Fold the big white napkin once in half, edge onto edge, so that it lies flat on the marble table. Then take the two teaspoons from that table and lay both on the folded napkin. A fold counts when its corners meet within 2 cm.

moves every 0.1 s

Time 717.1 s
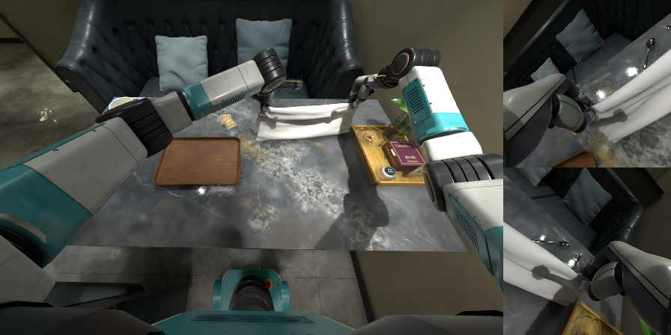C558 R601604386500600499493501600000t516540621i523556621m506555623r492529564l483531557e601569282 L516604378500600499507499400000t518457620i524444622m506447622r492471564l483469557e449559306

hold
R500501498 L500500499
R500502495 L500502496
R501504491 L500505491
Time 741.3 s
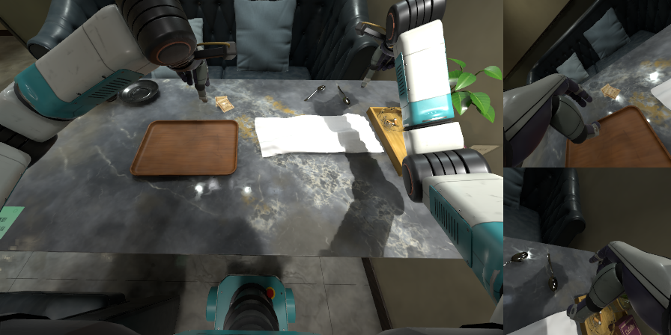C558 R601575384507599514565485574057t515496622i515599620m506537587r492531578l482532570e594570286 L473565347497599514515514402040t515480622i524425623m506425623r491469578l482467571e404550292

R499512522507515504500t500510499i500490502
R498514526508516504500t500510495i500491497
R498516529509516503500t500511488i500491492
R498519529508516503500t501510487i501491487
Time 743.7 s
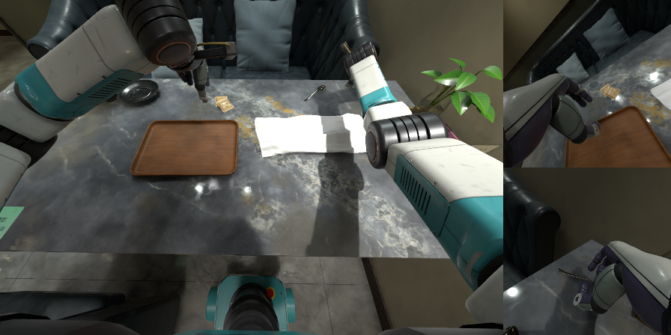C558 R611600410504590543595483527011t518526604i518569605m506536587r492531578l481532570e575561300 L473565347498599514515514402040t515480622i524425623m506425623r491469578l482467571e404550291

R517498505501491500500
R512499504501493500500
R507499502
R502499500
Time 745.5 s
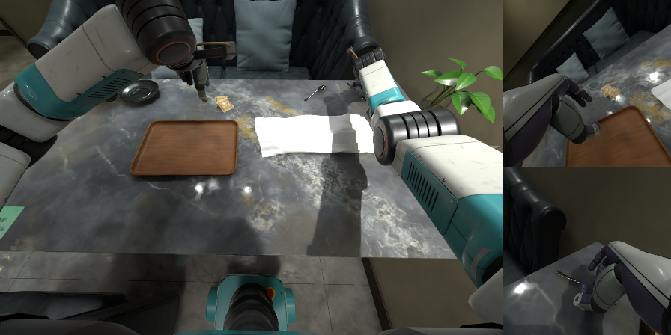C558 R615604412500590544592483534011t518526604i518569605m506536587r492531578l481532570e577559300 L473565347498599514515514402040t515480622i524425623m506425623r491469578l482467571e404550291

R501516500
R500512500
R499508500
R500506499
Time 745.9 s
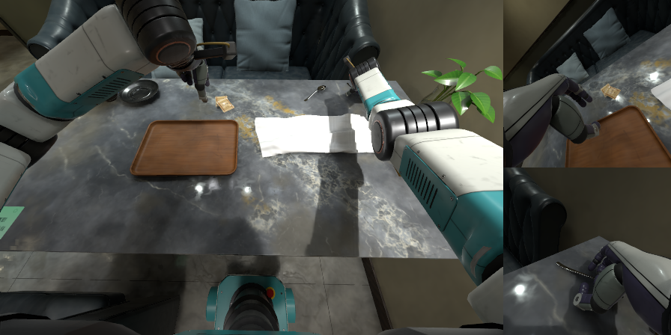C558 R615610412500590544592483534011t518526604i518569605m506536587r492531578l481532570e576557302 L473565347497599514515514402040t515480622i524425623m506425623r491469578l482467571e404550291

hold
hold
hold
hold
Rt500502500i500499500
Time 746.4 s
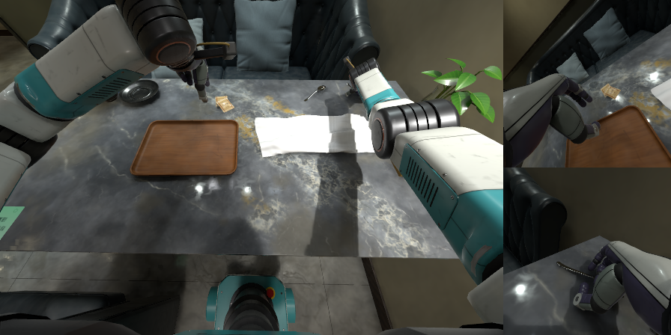C558 R615610412500590544592483534011t518526604i518569605m506536587r492531578l481532570e576556302 L473565347498599514515514402040t515480622i524425623m506425623r491469578l482467571e404550292

Rt500505500i501495500
hold
R501502499i501495500
Rt499503500i500495499
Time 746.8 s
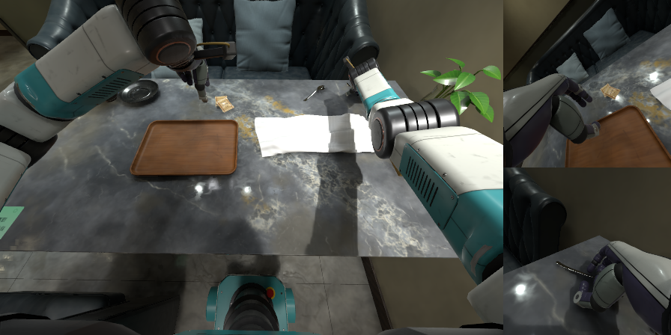C558 R615610412500590544592483534006t519529604i519564605m506536587r492531578l481532570e575556303 L473565347498599514515514402040t515480622i524425623m506425623r491469578l482467571e404550292

R500502500i500495499
Rt499503500i500495499
Rt499504499i501495499
Rt500505499i501495499
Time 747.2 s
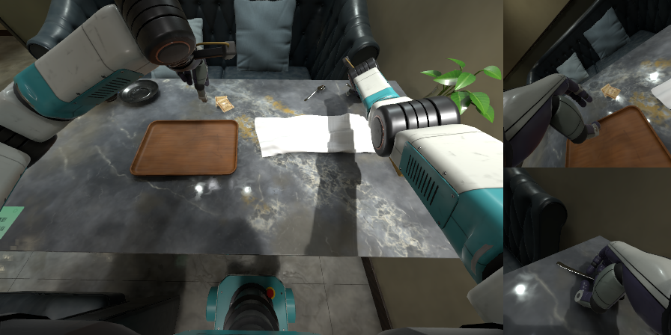C558 R614610412500590544592483535000t518532605i519557604m506536587r492531578l481532570e575555303 L473565347498599514516514402040t515480622i524425623m506425623r491469578l482467571e404550291

R501502499t500505499i501495498
R502502498t499505500i500497499
Rt499505500
R501501499t499500499
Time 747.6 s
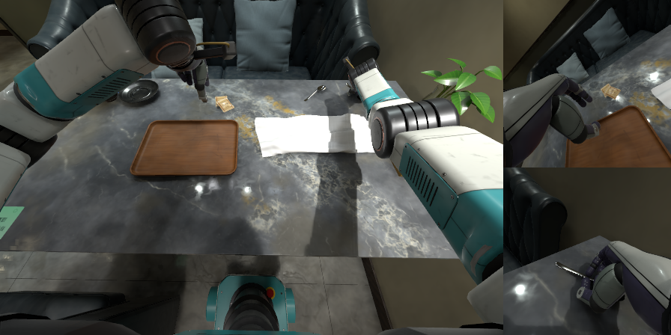C558 R615610412500590544592483534000t518536605i520554603m506536587r492531578l481532570e575556303 L473565347498599514516514402040t515480622i524425623m506425623r491469578l482467571e404550291

Rt500502498i501497498m500499498r500500498l501500499
Rt500502498i501496497m500498496r500499496l502499496
Rt500503499i501495497m500498496
Rt499501500i500497499m500498496r500499496l501499496
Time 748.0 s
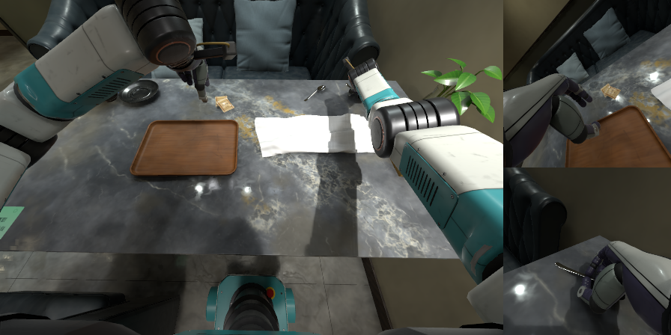C558 R615611412500590544592483534000t518538603i520553602m506535583r492531575l483531567e575556303 L473565347498599514515514402040t515480622i524425623m506425623r491469578l482467571e404550291

Rt500501499m500498496r500499496l501499496
R500500499t500502498i501497498m500499496r500499496
R500497499i501496498m500499496r500499496l501500497
R501493499m500499496r500499496l501500497
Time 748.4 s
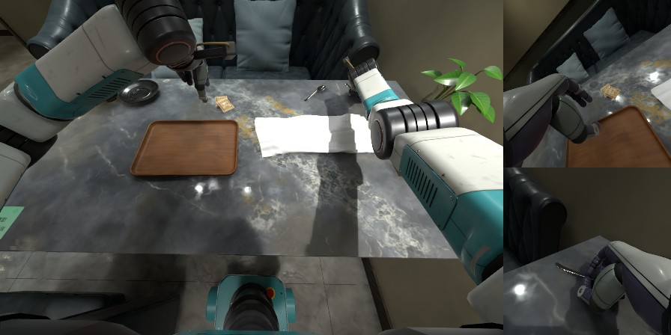C558 R615610412500590544592483534000t518538603i520552602m507533579r492529571l483530563e576557302 L473565347498599514515514402040t515480622i524425623m506425623r491469578l482467571e404550291

R500486500t499500500i500497499m500500497r500500496
R500481500l500501500
R500477500i500498498m500501501r499501499l500501502
R500475500t500502500r499500500
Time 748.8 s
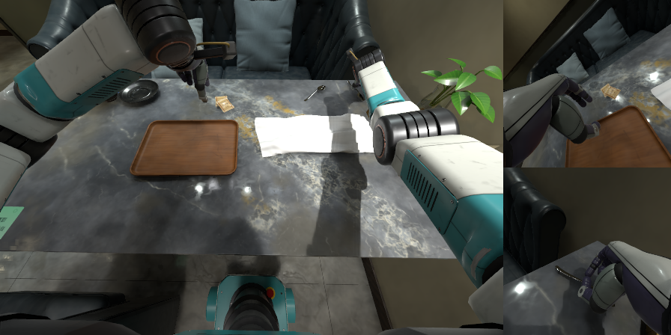C558 R615603412500590544592483534000t518538603i520551602m507533576r492529568l483531561e578559300 L473565347498599514515514402040t515480622i524425623m506425623r491469578l482467571e404550291

R500477499t500502499r500500501l501500503
R500482499t500502499m500500501l501500502
R500491500t500502499r500500499
Rt500502499i500498499m500500499r500500498l501500500
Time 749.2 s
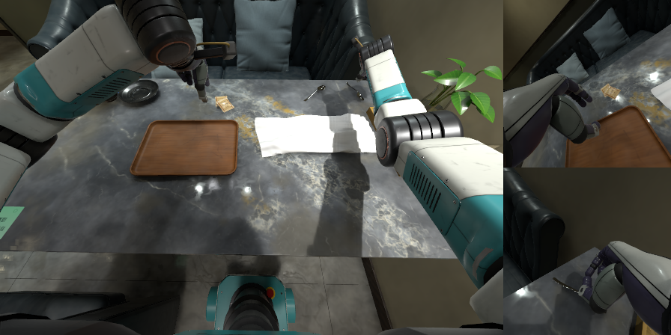C558 R615595412500590544592483534000t518539603i520551601m507533577r492529570l483531562e579560300 L473565347498599514515514402040t515480622i524425623m506425623r491469578l482467571e404550291

Rm500500498r500500497l501500499
Rt500503499m500500497r500500496l501500498
Rt500501500i500499500m500500499l501500500
Rm500500501r499500499l500500502
R501499500i500499499m500500502r499500501
Rm500500502
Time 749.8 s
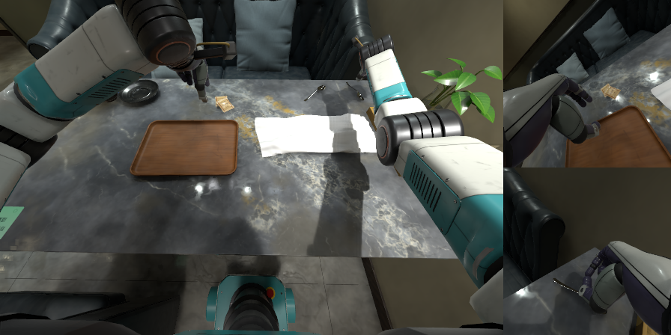C558 R615595412500590544592483534000t517540603i520551602m507533576r492529569l483531562e579559300 L473565347498599514515514402040t515480622i524425623m506425623r491469578l482467571e404550291

Rl501500502
Rm500500501
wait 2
R500499499r500500499 L500501500e501505500
R500498499e505505499 L500504500e505516500
Re506510500 L500509500e508527500
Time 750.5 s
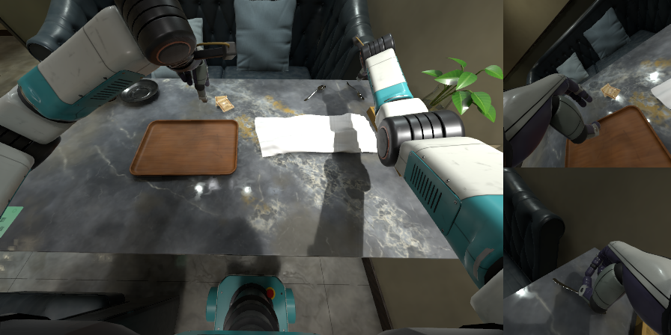C558 R615594411501590544592483534000t517540603i520551602m507533577r492529570l483531562e580559300 L473565347498599514516514402040t515480622i524425623m506425623r491469578l482467571e405552291

Re505515500 L500513500e509532501
Re504519501 L500516500e510534502
R500498500e505520502 L500517499500500500500e510535502
Re505520503 L501517499e510535503
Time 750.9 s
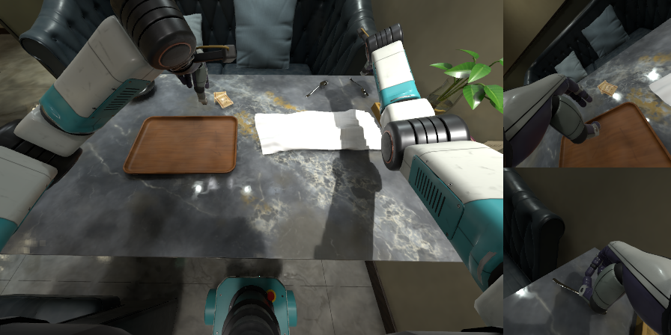C558 R615588409500590544592483534000t517540603i520551602m507533577r492529570l483531562e582560298 L473565345498599513515514402040t515480622i524425623m506425623r491469578l482467571e409560289

R500498499e504520503 L500517499e510534503
R501499500e504518503 L500516500e511533502
R502500500e504515503 L501514500e511530502
Re503511502 L501510499e512525502
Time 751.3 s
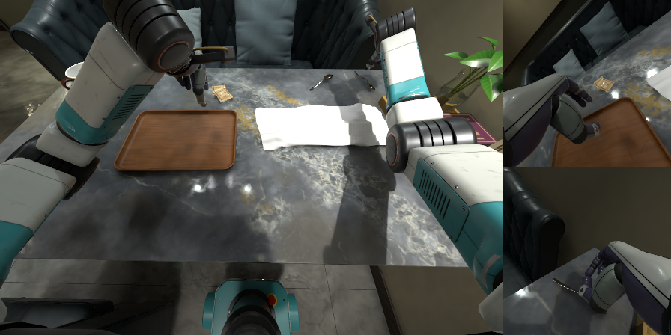C558 R615580407501590544592483534000t517540603i520551602m507533577r492529570l483531562e583561296 L473565342498599514515514402040t515480622i524425623m506425623r491469578l482467571e413567288

R500500499 L500506499e511520500
Le508512500
hold
R499500500
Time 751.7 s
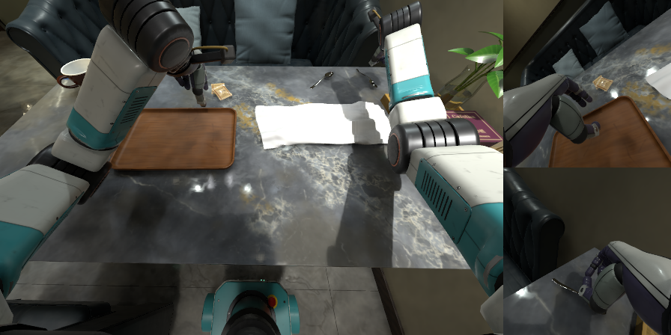C558 R615578406500590544592483534000t517540603i520551602m507533577r492529570l483531562e584561296 L473564342498599514515514402040t515480622i524425623m506425623r491469578l482467571e417570287

hold
R499500500
Rm500501501
R500503500498502502500t500498501i499503501m500501503r500500501l500500502
R499507500496503505500t499493501i498510503m500502504r500501503l500501504
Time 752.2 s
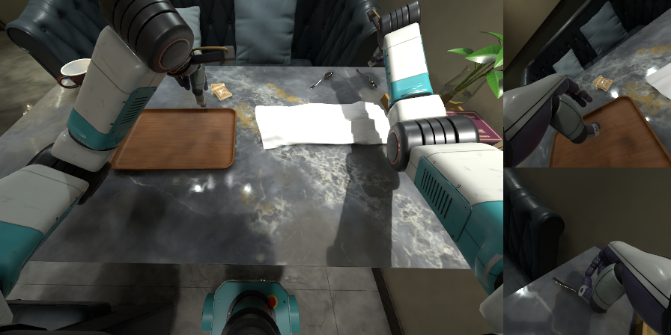C558 R615579406499591542593486533000t517538604i520553602m507534579r492529571l483531563e583560297 L473564341498599514515514402040t515480622i524425623m506425623r491469578l482467571e416570287

R499511501495504507500t500490500i498516503m499503505r499502505l500501505
R499513501494505508500t500489501m500501503r499502504l500501503
R499511501494504508500i499508501m500501503r500501503l500501502
R498507500495503507500t500497500r500500502l500501502
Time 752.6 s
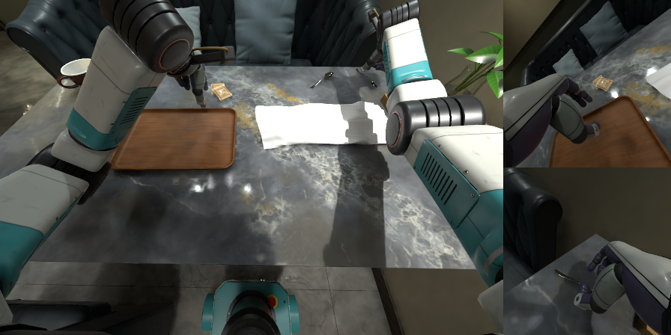C558 R614584406491593535596499528010t517527605i518568605m507536584r491531576l482532567e580553301 L473564341498599514515514402040t515480622i524425623m506425623r491469578l482467571e416570287

R499504500497502504500m500501502l500501502
Rm500500502r500500501l500501503
Rl500500502
R500499499
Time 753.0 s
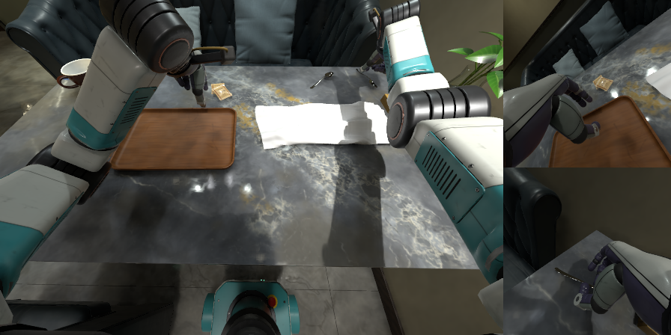C558 R614585407489594533596502527011t517527604i518569605m507536586r491531578l482532570e579550303 L473564341498599514515514402040t515480622i524425623m506425623r491469578l482467571e416570287

Rl500500501
hold
hold
hold
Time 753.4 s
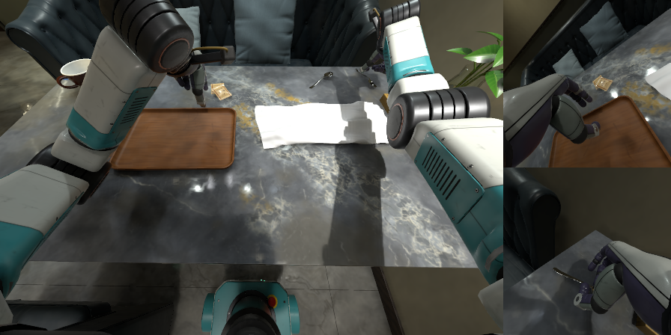C558 R614585406489594533596502527011t517527604i518569605m507536586r491531578l482532570e579550303 L473564342498599514515514402040t515480622i524425623m506425623r491469578l482467571e416570287

L500500500
R498499503
L499499500
hold
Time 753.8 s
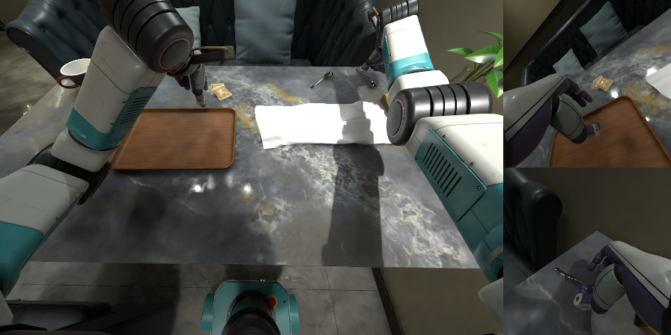C558 R613585407489594533596502527011t517527604i518569605m507536586r491531578l482532570e579549303 L473564342498599514516514402040t515480622i524425623m506425623r491469578l482467571e416570287

hold
R501506498 L501500499
R501513497
R501517498
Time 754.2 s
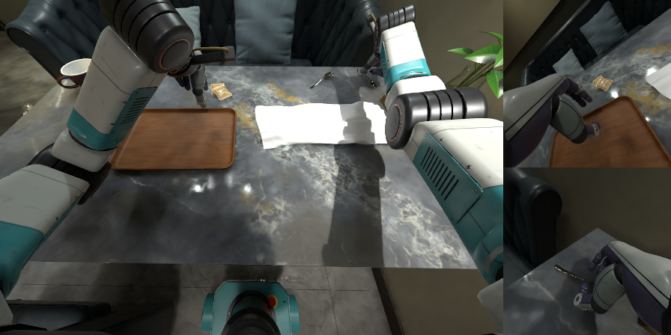C558 R614589407489594533596502527011t517527604i518569605m507536586r491531578l482532570e579550302 L473564341498599514515514402040t515480622i524425623m506425623r491469578l482467571e416570287

R501516498
R500512499
R500508499
hold
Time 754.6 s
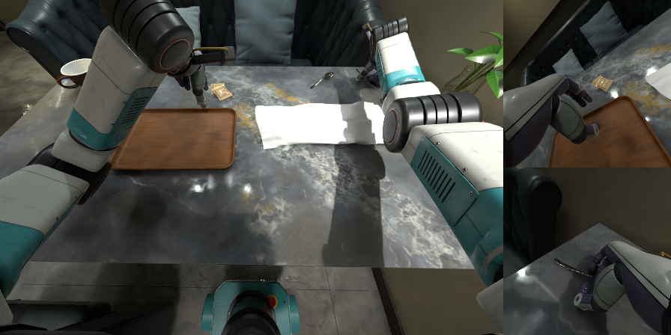C558 R614593406489594533596502527011t517527604i518569605m507536586r491531578l482532570e579552302 L473564341498599514515514402040t515480622i524425623m506425623r491469578l482467571e417570287

R500501499
hold
R500501499499500500500t500503500i500497500
Rt500505500i500495500
hold
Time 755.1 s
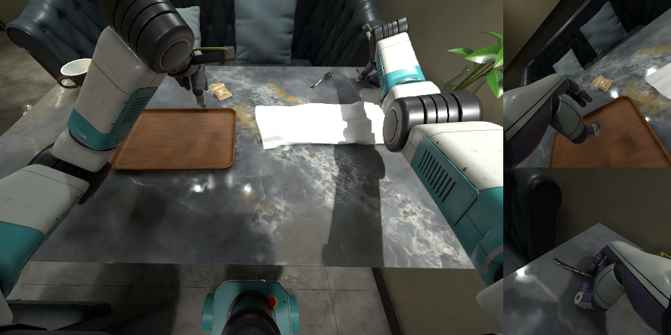C558 R614594406489594532596502527006t517530604i518565605m507536586r491531578l482532570e579552302 L473564341498599514515514402040t515480622i524425623m506425623r491469578l482467571e417570287

Ri501495500
Ri501495500
Rt501502500i501495499
Rt500502500i500495499
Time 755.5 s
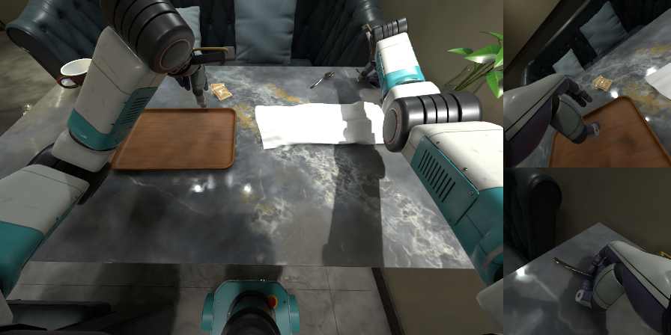C558 R614594406489594532596502527000t518533604i519560604m507536586r491531578l482532570e579552302 L473564341498599514515514402040t515480622i524425623m506425623r491469578l482467571e417570287

Rt500503500i500495499
Rt500504500i501495499
Rt500504500i501495499
Rt500504500
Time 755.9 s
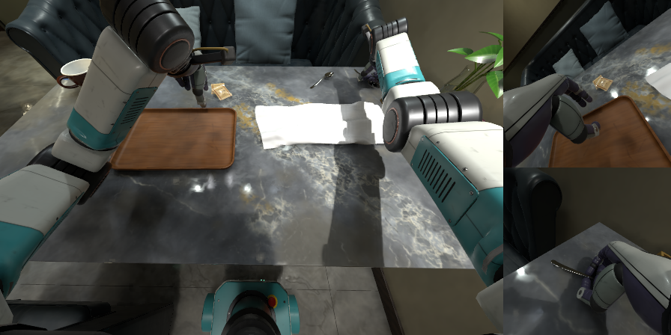C558 R614594406489594532596502527000t518536604i520554604m507536586r491531578l482532570e579552302 L473564341498599514515514402040t515480622i524425623m506425623r491469578l482467571e417570287

Rt500500499i500499499
Rt500502497i500497497m500499498r500499497l501500499
Rt500502498m500498496r500499496l501499496
Rm500498496r500499496
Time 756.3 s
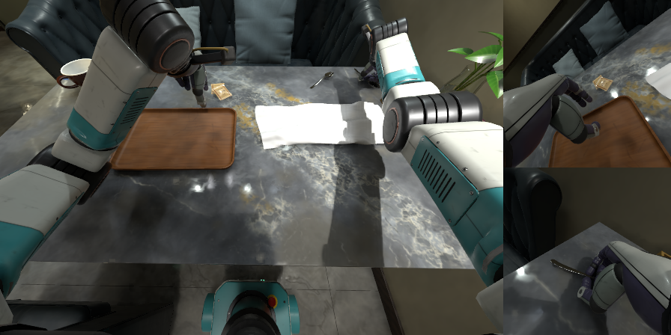C558 R614594406489594532596502527000t518537603i520554602m507535583r491531576l482532567e579552302 L473564341498599514515514402040t515480622i524425623m506425623r491469578l482467571e417570287

Rm500498496r500499496l501499496
Ri500498500m500499496r500499496l501500497
Rt500501500r500499496
R500497500t500502500i500498500m500500498
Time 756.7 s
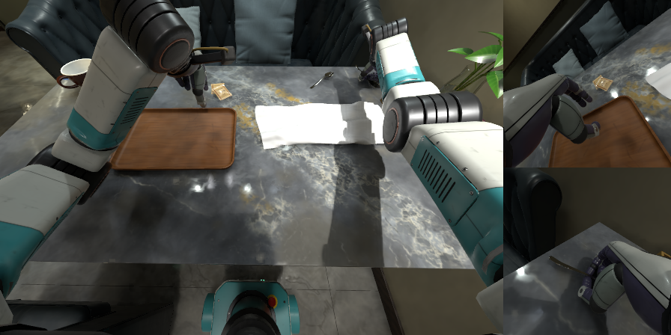C558 R614594406489594532596502527000t518538603i520552602m507533579r492530572l483531563e579552302 L473564341498599514515514402040t515480622i524425623m506425623r491469578l482467571e417570287

R500493500r500500497
R500488500t500502499r500500498
R500484500t500502499
R500480499
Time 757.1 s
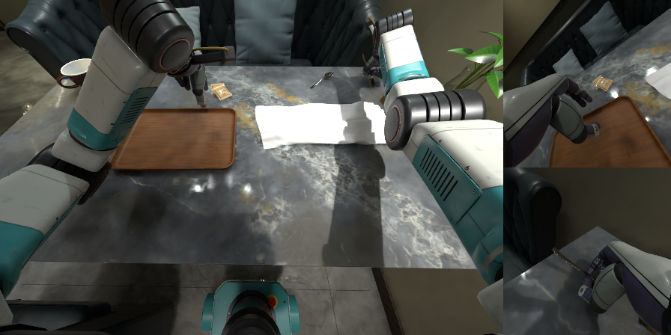C558 R614588406489594532596502527000t517539603i520551602m507533578r492530571l483531563e579551302 L473564341498599514515514402040t515480622i524425623m506425623r491469578l482467571e417570287

R500475500t500502499
R500475500
R500479500
R500487499
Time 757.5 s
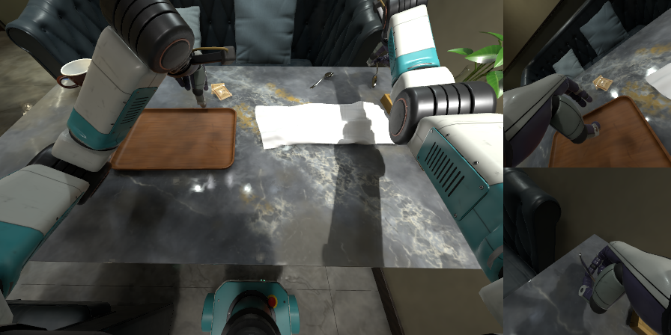C558 R614579406489594532596502527000t517539603i520551602m507533578r492530571l483531563e580548303 L473564341498599514515514402040t515480622i524425623m506425623r491469578l482467571e417570287

R500493499
hold
hold
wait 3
R501500498
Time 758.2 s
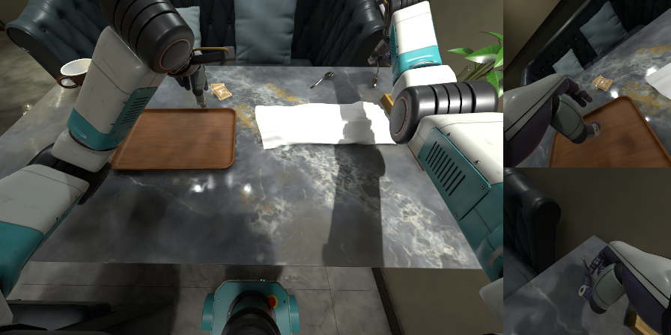C558 R614578406489594532596502527000t517539603i520551602m507533578r492530571l483531563e580548303 L473564341498599514515514402040t515480622i524425623m506425623r491469578l482467571e417570287

R502500498
hold
hold
R500505499499502498500
